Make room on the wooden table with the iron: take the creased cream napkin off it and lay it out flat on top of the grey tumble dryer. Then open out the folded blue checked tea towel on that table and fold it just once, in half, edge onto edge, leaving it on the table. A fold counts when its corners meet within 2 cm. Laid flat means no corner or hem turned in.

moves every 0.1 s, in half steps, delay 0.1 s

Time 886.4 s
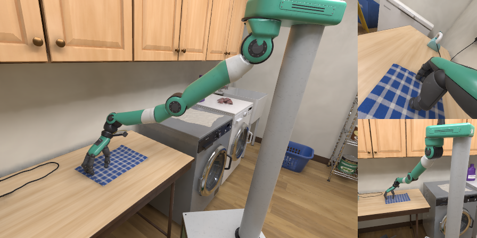C520 R404656465501600496441497420062t522516653i530599655m506599654

hold
R503504500t499501500i500499500
Rt499505500i500495500m500495500
hold
Ri500495500m500495500
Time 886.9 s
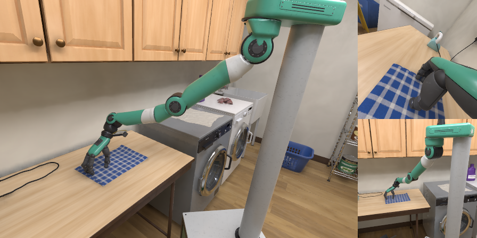C520 R404656465501600496441497420059t522518653i530597655m506597654

Rt500504500i500495500m500495500
Rt500504500i500495500m500495500
Rt500505500i500495500m500495500
Rt500505500i500494500m500495500
Rt500505500i500494500m500495500
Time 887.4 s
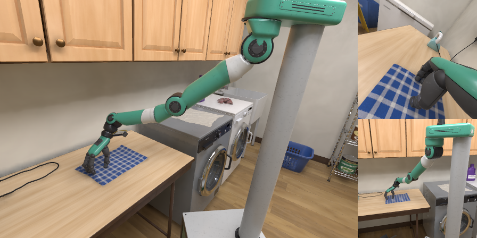C520 R404656465501600496441497420049t522521654i530591655m506590654

Rt500505500i500494500m500495500
Rt500506500i500494500m500495500
Rt500506499i500494499m500495500
Rt500507499i500493499m500495500
Rt500507500i500494500m500495500
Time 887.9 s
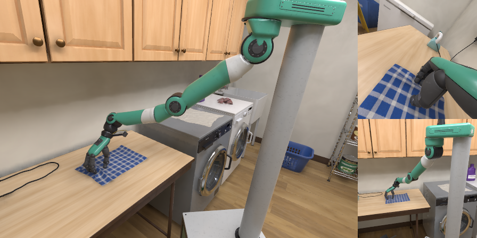C520 R404656465501600496441497420037t521525653i530582655m506583654

Rm500495500
Rt500506500i500496500m500495500
Rt500508499i500494500m500495500
Rt500509499i500494500m500495500
Ri500494500m500495500
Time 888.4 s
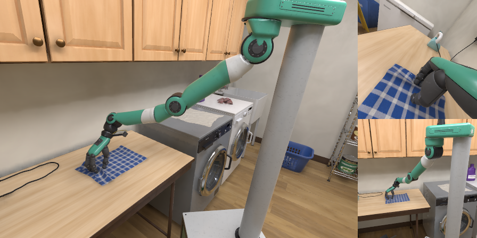C520 R404656465501600496441497420024t521531654i530575655m506576654

Rt500506500i500493500m500495500
Rt500506500i500493499m500495500
Rt500506500i500492499m500494500
Rt500507499i500493499m500495499
Rt500508500i500494500m500495500
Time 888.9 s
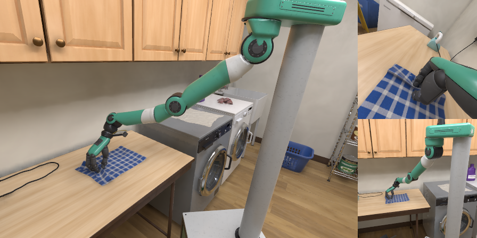C520 R404656465501600496441497420010t521537654i530567655m506568655

Rt500508499i500494499m500495500
Rt500503499m500495500
Rt500506498i500497499m500499499
Rt502519495i499490496m500496498
Rt503531490i499482493m500493496
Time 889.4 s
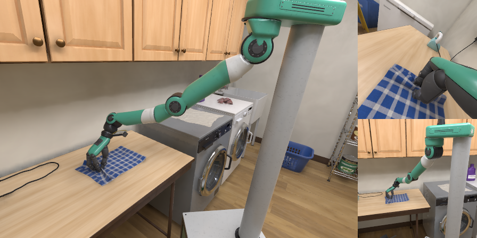C520 R404656465501600496441497420001t521541654i530562655m506564654

Rt504537486i498478490m500490495
hold
Rm501490495
Rt505533486i496479490
Rt506534486i497478489
Rm502490495
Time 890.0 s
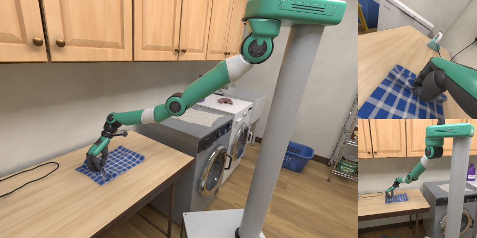C520 R404656465501600496441497420000t519546653i530562655m505562654

hold
hold
R501490501
R501476501
R501464501
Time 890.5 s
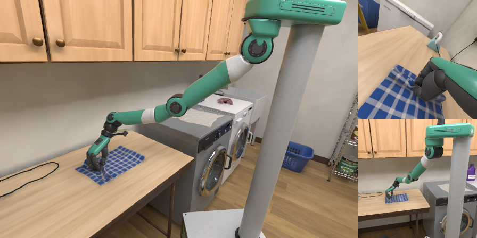C520 R404653465501600496441497420000t519546653i530562655m506563654

R503456503
R506450505500498497500
R506448508
R505454510
R504466507
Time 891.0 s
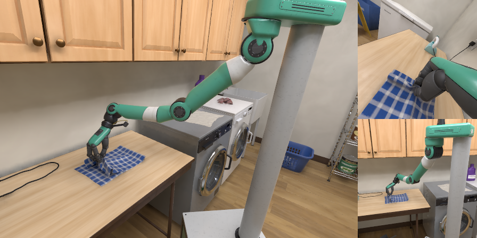C520 R405640467502600496441497419000t519546653i530562655m506563654

R502480504
hold
hold
hold
R500498500
